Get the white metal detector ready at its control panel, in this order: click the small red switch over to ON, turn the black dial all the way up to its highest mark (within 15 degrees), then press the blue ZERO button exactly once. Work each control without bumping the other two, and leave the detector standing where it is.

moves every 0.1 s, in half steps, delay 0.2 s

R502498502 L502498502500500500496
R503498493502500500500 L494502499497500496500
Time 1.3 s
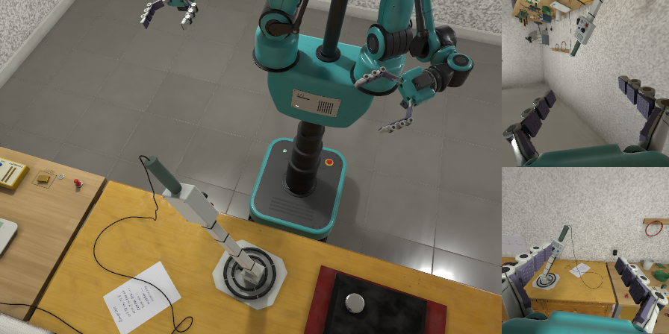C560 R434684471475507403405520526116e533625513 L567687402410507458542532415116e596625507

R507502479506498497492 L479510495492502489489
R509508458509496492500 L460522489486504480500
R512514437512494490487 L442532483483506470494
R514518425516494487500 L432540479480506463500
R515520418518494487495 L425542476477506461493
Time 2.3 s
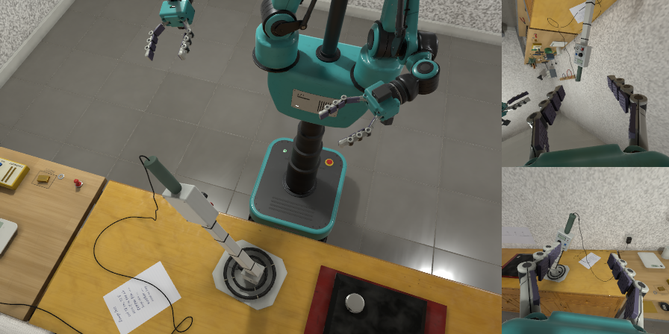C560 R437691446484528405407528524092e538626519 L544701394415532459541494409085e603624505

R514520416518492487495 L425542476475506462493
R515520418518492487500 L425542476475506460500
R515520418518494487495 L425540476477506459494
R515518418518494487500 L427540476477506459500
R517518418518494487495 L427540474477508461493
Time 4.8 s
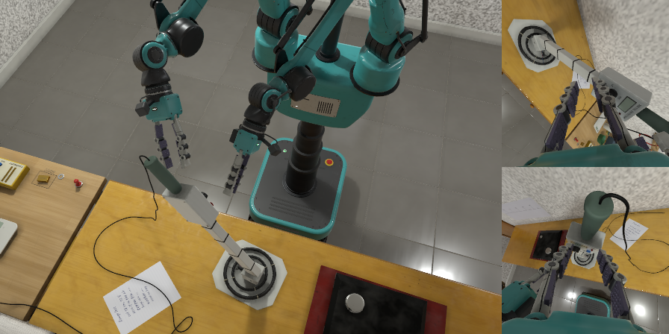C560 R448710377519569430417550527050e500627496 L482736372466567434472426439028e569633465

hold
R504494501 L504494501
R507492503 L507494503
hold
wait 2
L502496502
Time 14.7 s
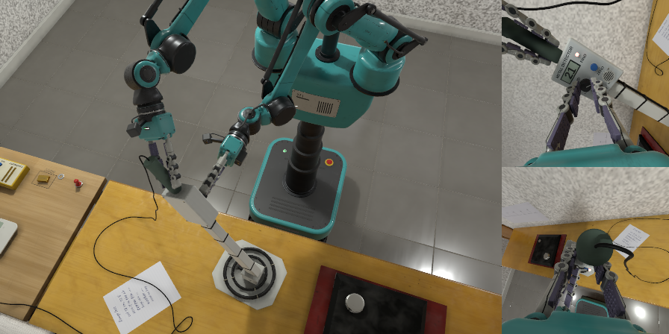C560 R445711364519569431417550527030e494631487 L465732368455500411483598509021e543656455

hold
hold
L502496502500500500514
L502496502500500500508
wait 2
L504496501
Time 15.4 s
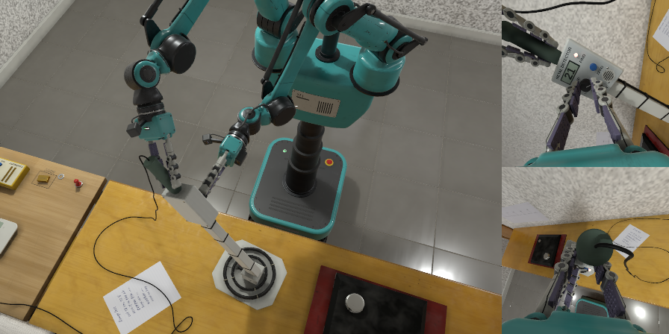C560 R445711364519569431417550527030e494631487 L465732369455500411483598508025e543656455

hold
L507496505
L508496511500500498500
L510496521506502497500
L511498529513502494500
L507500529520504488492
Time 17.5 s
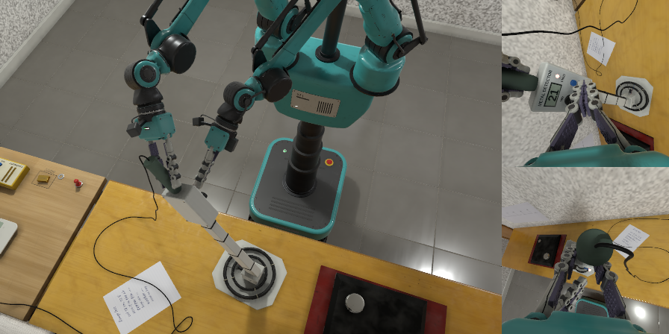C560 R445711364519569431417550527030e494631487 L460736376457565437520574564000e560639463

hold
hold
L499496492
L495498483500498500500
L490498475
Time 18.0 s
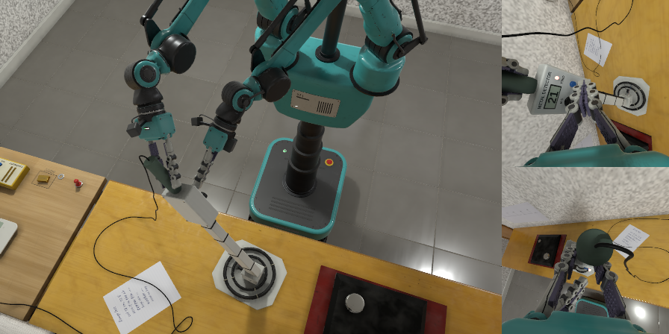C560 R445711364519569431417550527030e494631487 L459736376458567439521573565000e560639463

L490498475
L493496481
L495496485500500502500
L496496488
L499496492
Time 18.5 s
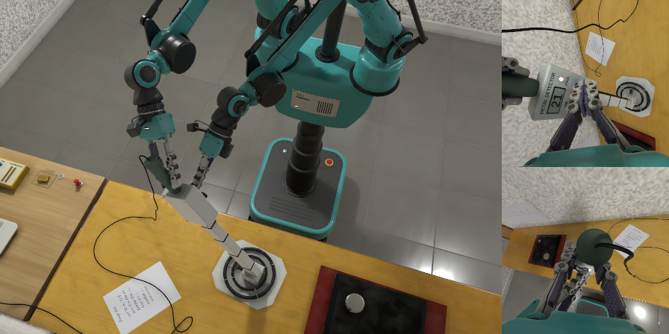C560 R445711364519569431417550527030e494631487 L457736371458567439520573566000e558641460

L499496496
hold
hold
L508496513
L517496530500500500514
L528492548500500500509
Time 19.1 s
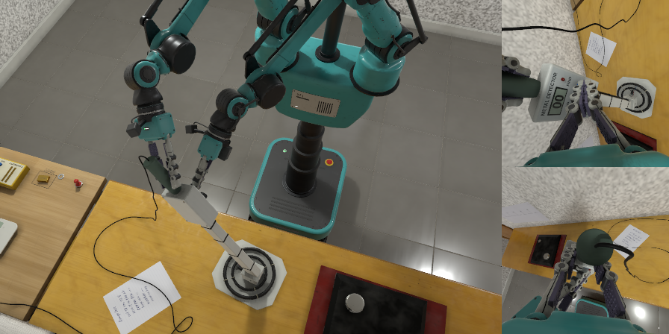C560 R445711364519569430417550526030e494631487 L456736370458567439520573566000e557641460

R505496503502500500520 L541486560500500500540
L555476574
R505496503 L567468582500500500540
L570466581500500500540
R505496505 L563468575500500500539
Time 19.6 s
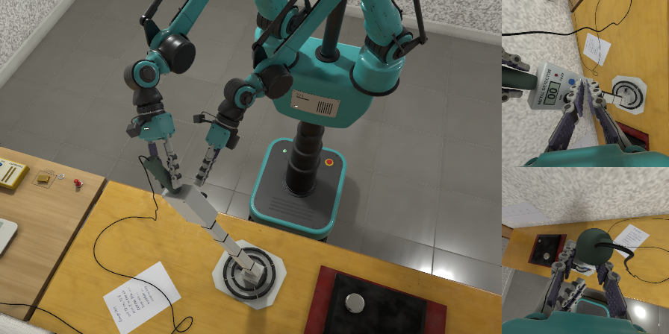C560 R445711364520570431418550527050e494631487 L464733381458567439520573566020e565634468

R507494519 L548476555
R511492539 L533484537
R517486574 L517490519
R524480606500500500512
R531476627
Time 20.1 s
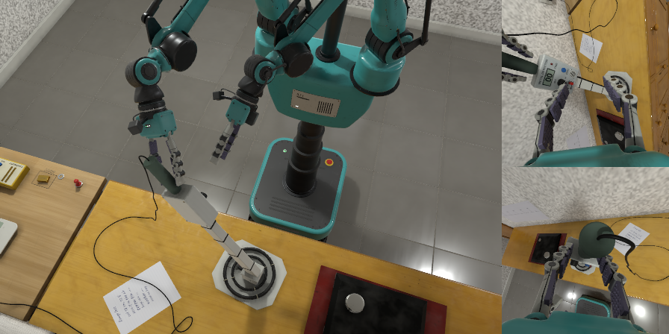C560 R446711370520570431418550527050e496629491 L475729394458567439520573566070e575628475

R534476628500500500516
R530482605
R520486572
R510492537
hold
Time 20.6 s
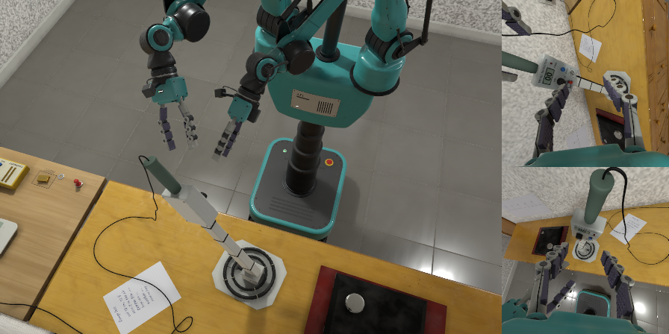C560 R452707393519569431418550527066e508624508 L475728395458567439520573566070e575628475

R503498506
R505496503
hold
hold
hold
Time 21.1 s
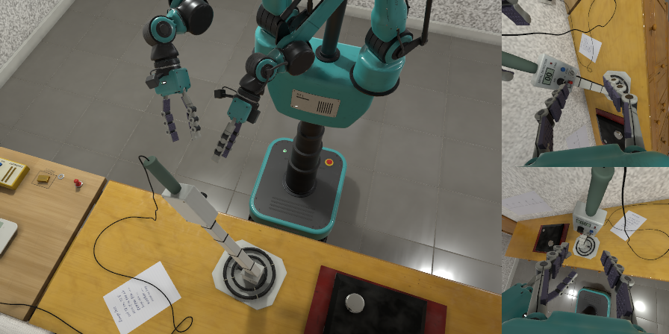C560 R452707396520570431418550527066e509624509 L475728394458567439520573566070e575628475

hold
hold
hold
hold
hold
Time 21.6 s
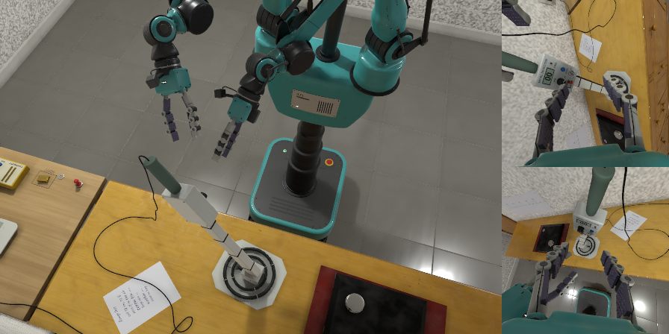C560 R452707396520570431418550527066e509624509 L475728394458567439520573566070e575628475

hold
hold
hold
hold
hold
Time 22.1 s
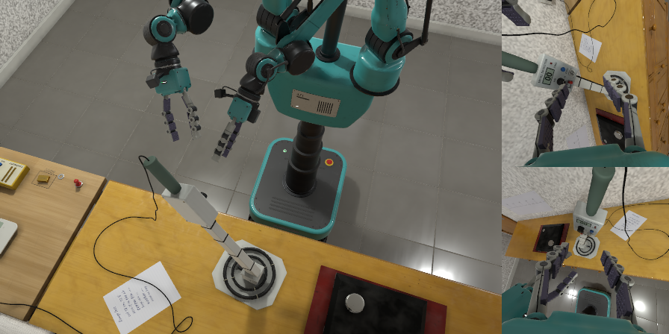C560 R452706396520570431418550527066e509624509 L475728395458567439520573566070e575628475

hold
hold
hold
hold
hold
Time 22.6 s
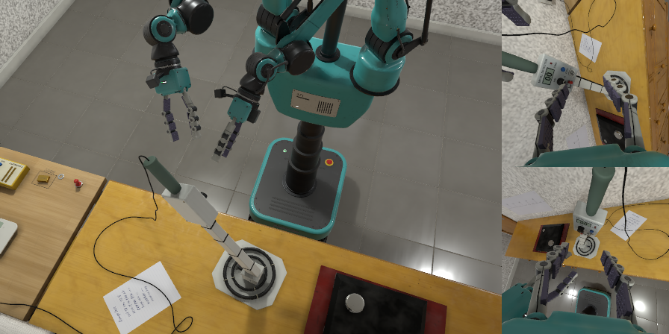C560 R452706396520570431418550527066e509624509 L475728395458567439520573566070e575628475

done
